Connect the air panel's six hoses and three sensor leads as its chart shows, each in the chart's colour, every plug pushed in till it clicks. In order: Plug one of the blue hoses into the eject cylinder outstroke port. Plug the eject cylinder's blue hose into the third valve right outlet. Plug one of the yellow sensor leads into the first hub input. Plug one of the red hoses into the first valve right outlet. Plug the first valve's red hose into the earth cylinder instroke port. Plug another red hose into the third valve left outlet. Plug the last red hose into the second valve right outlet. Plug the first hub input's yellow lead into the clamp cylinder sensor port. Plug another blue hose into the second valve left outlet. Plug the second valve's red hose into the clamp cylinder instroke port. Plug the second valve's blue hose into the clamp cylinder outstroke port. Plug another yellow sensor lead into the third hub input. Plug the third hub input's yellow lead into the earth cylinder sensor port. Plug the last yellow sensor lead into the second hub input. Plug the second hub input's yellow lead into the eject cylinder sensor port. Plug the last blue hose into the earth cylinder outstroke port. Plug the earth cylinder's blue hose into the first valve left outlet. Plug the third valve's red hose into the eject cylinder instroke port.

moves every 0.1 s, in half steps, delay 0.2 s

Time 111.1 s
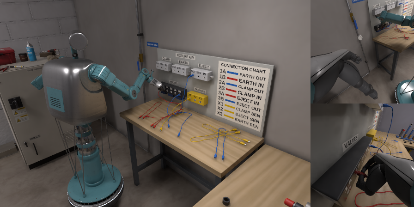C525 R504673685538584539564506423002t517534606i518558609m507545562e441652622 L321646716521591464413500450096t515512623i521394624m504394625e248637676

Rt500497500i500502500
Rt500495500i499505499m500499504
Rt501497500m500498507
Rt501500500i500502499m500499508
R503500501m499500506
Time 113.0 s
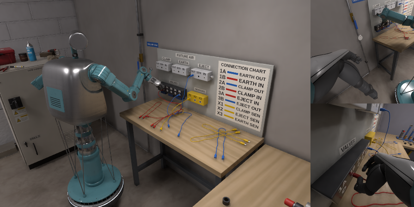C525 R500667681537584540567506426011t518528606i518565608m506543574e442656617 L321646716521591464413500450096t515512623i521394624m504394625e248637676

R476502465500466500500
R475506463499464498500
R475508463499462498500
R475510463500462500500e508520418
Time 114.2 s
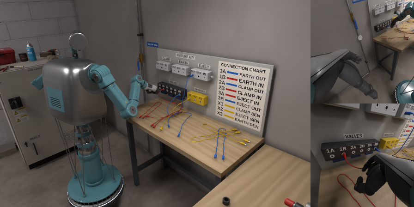C525 R483670659500584554600503494011t518528606i518565608m506543574e443665570 L321646716521591464413500450096t515512623i521394624m504394625e248637676

R476508465500462500500e507468416
R476508465500460500500
R476508465500460500500
R476510465502462499500
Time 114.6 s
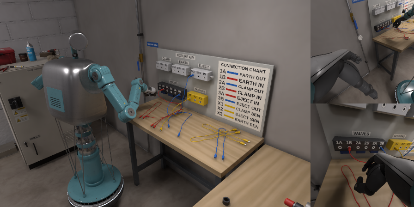C525 R477672652486584552597502522011t518528606i518565608m506543574e444659553 L321646716521591464413500450096t515512623i521394624m504394625e248637676

R476508465502462499500
R474508466500462500500
R474510466500462500500
R476510465500462500500
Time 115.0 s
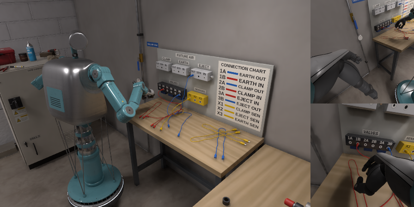C525 R471674644473584547587502549011t518528606i518565608m506543574e445649539 L321646716521591463413500450096t515512623i521394624m504394625e248637676

R476508465502462499500
R474508466502462499500
R474508466502462499500
R477510467500462500500
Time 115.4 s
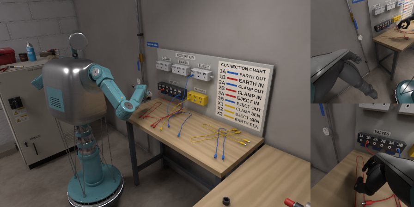C525 R465675636461584538571501571011t518528606i518565608m506543574e447638530 L321646716521591464413500450096t515512623i521394624m504394625e248637676

R481510467500464500500
R497514469500468500500
R515516469500474500500
R540520472500480500500
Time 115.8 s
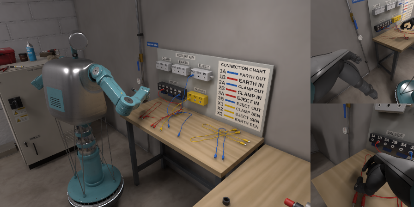C525 R460678629453584527550500587011t518528606i518565608m506543574e449631526 L321646716521591464413500450096t515512623i521394624m504394625e248637676

R557524475500486500500
R565532478500492500500
R564538483
R552544488
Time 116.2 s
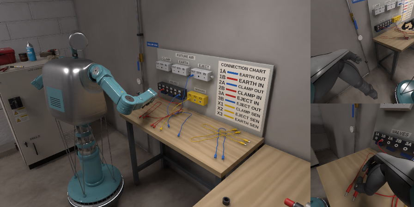C525 R469682623450584521538500592011t518528606i518565608m506543574e451632529 L321646716521591464413500450096t515512623i521394624m504394625e248637676

R534546494
R514544498
R503536501
R498526501
